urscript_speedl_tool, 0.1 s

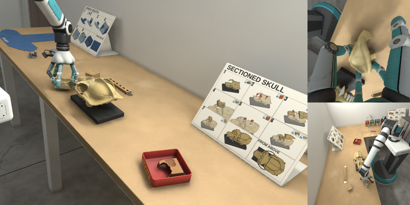R -382 535 1153, 3 98 -17, 92 4 38, 71, tips 0 -42 146, 105 -34 136, 26 35 146, -27 36 147, -105 -34 136. Base. Camera 1461, 5 46 88, 99 -11 0

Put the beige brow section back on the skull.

speedl(in_tool([-0.018, -0.003, -0.096, 0.00, 0.00, 0.00]), a=5)
rq_move(165)
set_thumb([0.000, 0.000, 0.000])
set_index([-0.018, 0.006, 0.010])
set_middle([0.000, 0.000, 0.000])
set_ring([0.011, -0.007, -0.001])
set_little([0.014, 0.005, 0.008])
set_base([0.000, 0.000, 0.00])
